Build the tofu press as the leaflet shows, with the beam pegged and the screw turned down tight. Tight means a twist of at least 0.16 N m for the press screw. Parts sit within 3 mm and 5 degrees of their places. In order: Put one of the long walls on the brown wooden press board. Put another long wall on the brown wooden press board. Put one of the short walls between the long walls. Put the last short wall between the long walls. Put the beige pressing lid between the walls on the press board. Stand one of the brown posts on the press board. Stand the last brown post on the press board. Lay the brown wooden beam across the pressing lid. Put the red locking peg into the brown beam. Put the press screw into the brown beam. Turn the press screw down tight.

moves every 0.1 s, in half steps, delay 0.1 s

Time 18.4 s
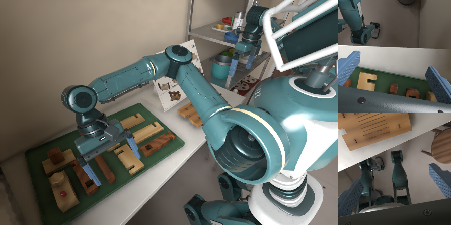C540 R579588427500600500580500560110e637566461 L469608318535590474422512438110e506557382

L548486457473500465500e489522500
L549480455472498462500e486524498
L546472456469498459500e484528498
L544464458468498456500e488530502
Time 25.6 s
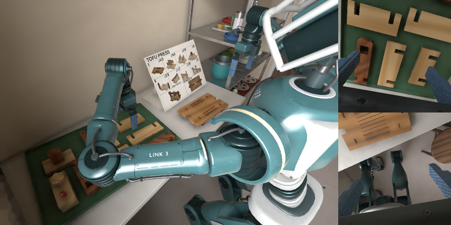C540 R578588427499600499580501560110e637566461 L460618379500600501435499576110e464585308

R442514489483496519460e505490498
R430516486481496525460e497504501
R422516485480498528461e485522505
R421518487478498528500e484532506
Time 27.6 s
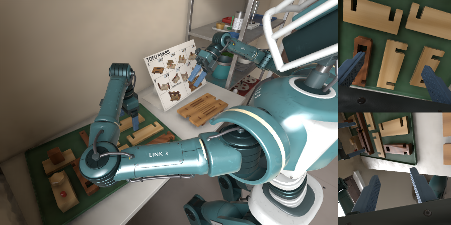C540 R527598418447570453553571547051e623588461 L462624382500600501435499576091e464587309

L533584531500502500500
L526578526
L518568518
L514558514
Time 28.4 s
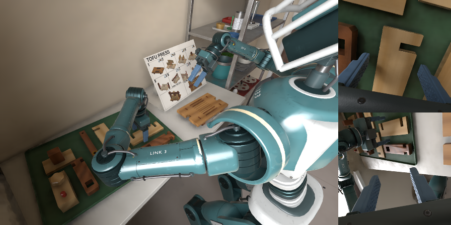C540 R527598418447570453553571547051e623588461 L470651390500600500436500577082e466598316

L501512498
L500504500
L500500500
hold
hold
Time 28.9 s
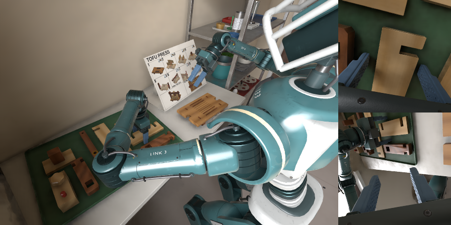C540 R527598418447570453553571547051e623588461 L470654390500600500436500577082e466599316

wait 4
L501500498500500500460
L501500498500500500460
L500500500500500500460
L500500500500500500460
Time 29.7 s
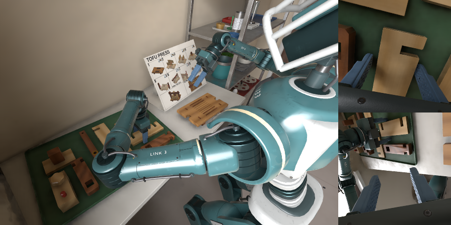C540 R527598418447570453553571547051e623588461 L470654390500600500436500577067e466599315

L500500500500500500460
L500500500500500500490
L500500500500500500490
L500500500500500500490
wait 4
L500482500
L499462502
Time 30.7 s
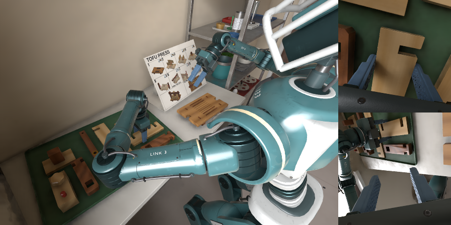C540 R527598418447570453553571547051e623588461 L470654390500600500436500577059e466599315

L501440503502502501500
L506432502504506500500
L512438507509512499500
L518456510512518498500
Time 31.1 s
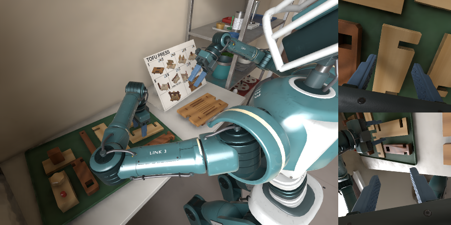C540 R527598418447570453553571547051e623588461 L471642390500600502438498578060e465595315

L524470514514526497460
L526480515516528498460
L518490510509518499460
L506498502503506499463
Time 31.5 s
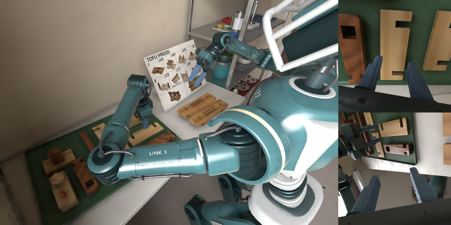C540 R527598418447570453553571547051e623588461 L475635393502599512452490587036e465594314

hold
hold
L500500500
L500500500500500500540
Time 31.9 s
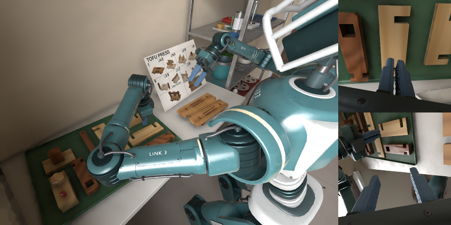C540 R527598418447570453553571547051e623588461 L476635393503599513454489588001e465594313

L500502500500498500540
L500506500497496501540
L499512502496494500540
L501514503496492500540
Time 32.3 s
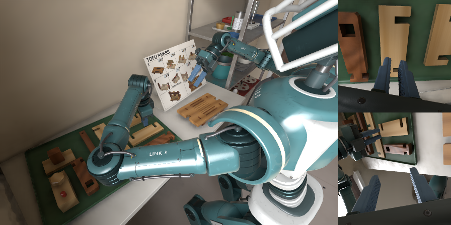C540 R527598418447570453553571547051e623588461 L476635393502599513453490588018e465594314

L501516503496492500540
L499514502496492500540
L497514501496492500537
L500514500495492502500
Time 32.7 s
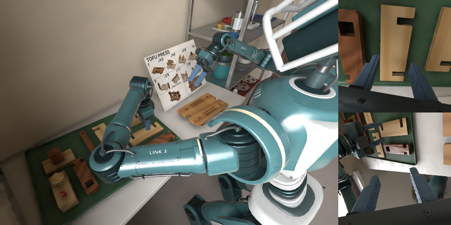C540 R527598418447570453553571547051e623588461 L476638394501600509448493585054e465595316

L500516500495492502500
L499516502494492500500
L499514502494490500500
L500514500496490500500
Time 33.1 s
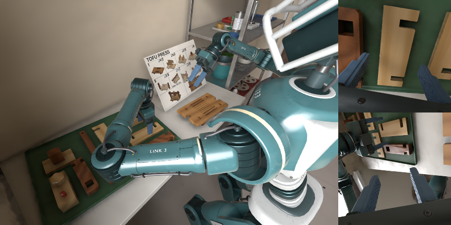C540 R527598418447570453553571547051e623588461 L476642394501600505443496582082e465596318

L500516500497492501500
L501518503496494500500
L501520503496496500500
L501524503
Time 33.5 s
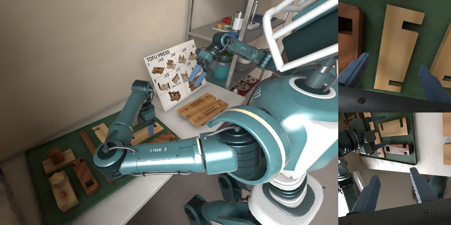C540 R527598417447570453553571547051e623588461 L476645394500600502438499578082e466598320

L499528502500498500500
L500532500500498500500
L500528500
L500522500
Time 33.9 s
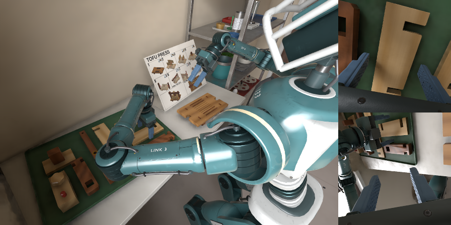C540 R527598418447570453553571547051e623588461 L476651394500600501437499577082e466600320

L500514500
hold
hold
hold
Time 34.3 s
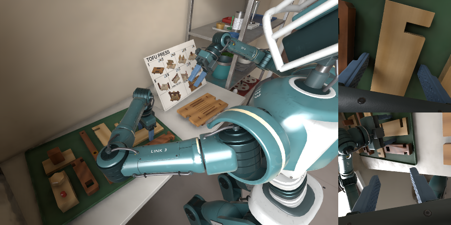C540 R527598418447570453553571547051e623588461 L476654394500600501437499577082e467601320

hold
L500500500500500500460
L500500500500500500460
L500500500500500500460
L500500500500500500460
L500500500500500500460
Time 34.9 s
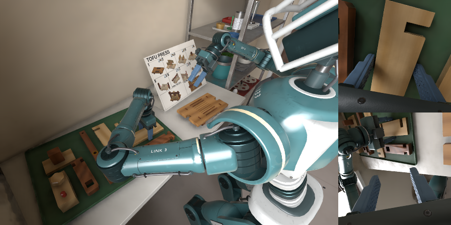C540 R527598418447570453553571547051e623588461 L476654394500600501437499577062e467601320

L500500500500500500490
L500500500500500500490
L500500500500500500490
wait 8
L499496502
L499490502
L500482500
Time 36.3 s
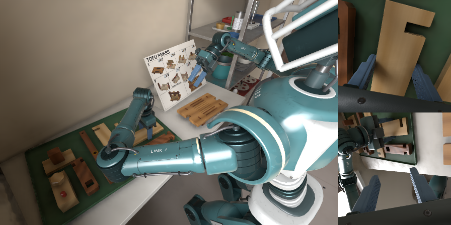C540 R527598418447570453553571547051e623588461 L476654395500600501437499577059e467601320

L500478500
L498476499
L498476499
L500476500
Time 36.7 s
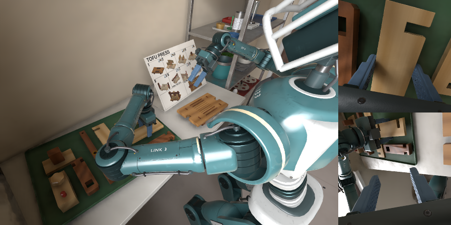C540 R527598418447570453553571547051e623588461 L476649394500600501437499577059e466599320

L500478500
L500482500
L500486500
L500492500
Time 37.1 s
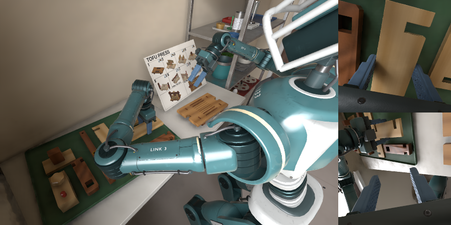C540 R527598418447570453553571547051e623588461 L476645394500600501437499577059e466598321

hold
hold
L500488500
L502474501500502500500
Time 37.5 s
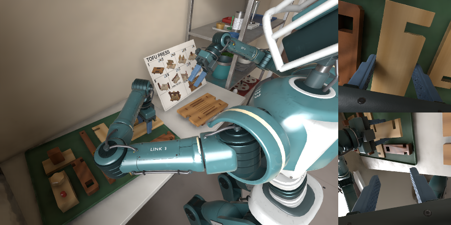C540 R527598418447570453553571547051e623588461 L476644394500600501437499577059e466598321

L507468505504508500500
L514472508509516499500
L518480510513522499500
L521482511516524498500
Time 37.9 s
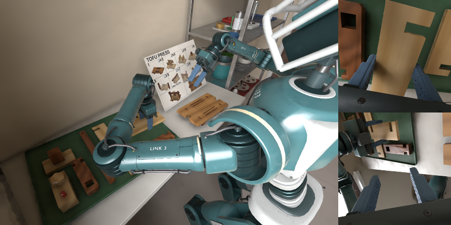C540 R527598418447570453553571547051e623588461 L478638396500600505443496582059e465596321

L521484511516526498500
L521486511516528498500
L521486511516526498500
L523484512516526498500
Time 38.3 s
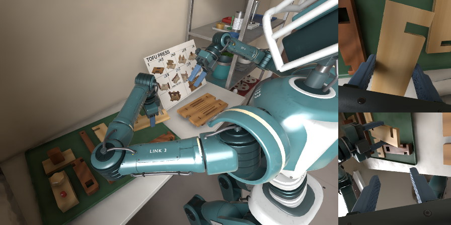C540 R527598418447570453553571547051e623588461 L483634398504598518462485591059e465596317

L523482512516526498500
L523484512516526498500
L524484510516528498500
L524484510516528498500
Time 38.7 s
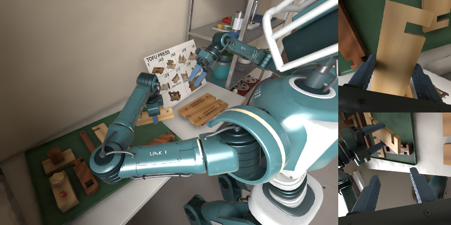C540 R527598418447570453553571547051e623588461 L487631401509596527478475594059e465596316

L523484512516526498500
L521484511516526498500
L523482512516526498500
L524480510516526498500
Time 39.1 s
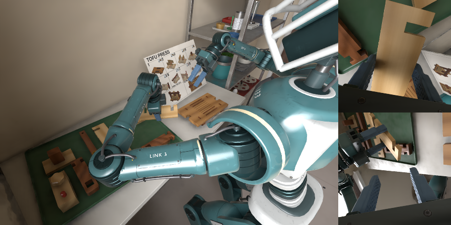C540 R527598418447570453553571547051e623588461 L492628403516592536497464593059e465596314

L524482510516526498500
L524484510516528498500e499494493
L524484510516528498500e500498496
L524482510516526498500
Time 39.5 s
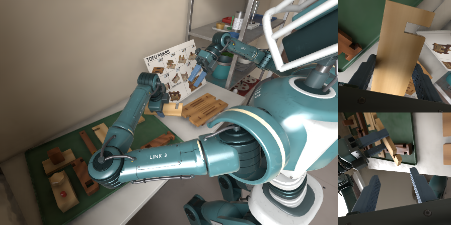C540 R527598418447570453553571547051e623588461 L497624406525587543515453587059e465596313

L524484510516526498500
L526484511516526498500
L526482511516526498500
L527482509516528498500
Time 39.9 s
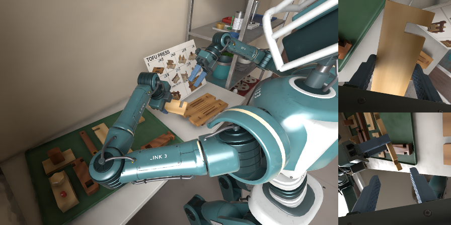C540 R527598418447570453553571547051e623588461 L502620408535581547531443576059e466597313

L525482508517528496500
L523482507517526496500
L523482507516526498500
L524482510515526500500
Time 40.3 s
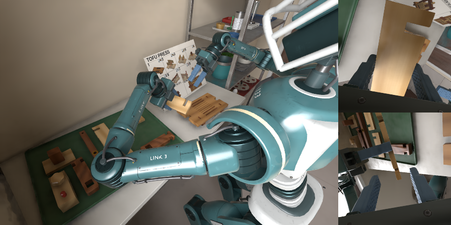C540 R527598418447570453553571547051e623588461 L508616410547574548545433559059e466599315

L520486508513522499500
L516490504512516498500
L508494501
hold
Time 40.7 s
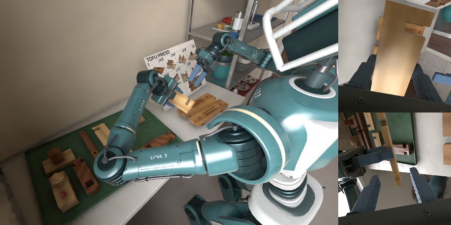C540 R527598418447570453553571547051e623588461 L511614411553570548551429548059e466600316

L500500500500502500500
hold
hold
R493510491500500500484
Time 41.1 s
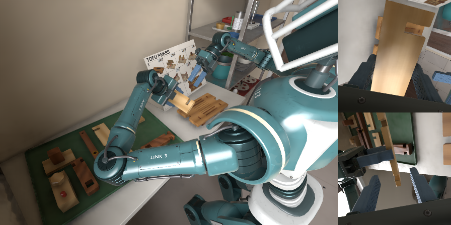C540 R527598418447570453553571547051e623588461 L512614411554570547552429547059e467600317

R482524482
R472536473
R467540469
R469540470
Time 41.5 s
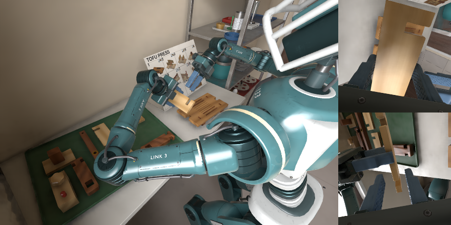C540 R522603413447570453553571547035e620590461 L512614411554570547552429547059e466600317

R472534473
R474532478
R475532481
R481528483
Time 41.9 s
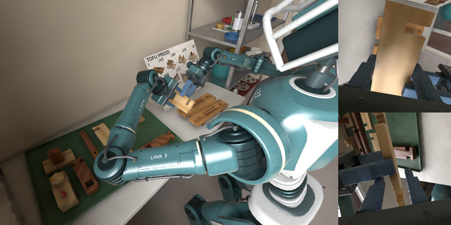C540 R517611408447570453553571547035e614593459 L512614411554570547552429547059e466600317

R485518485
R492508492
hold
hold
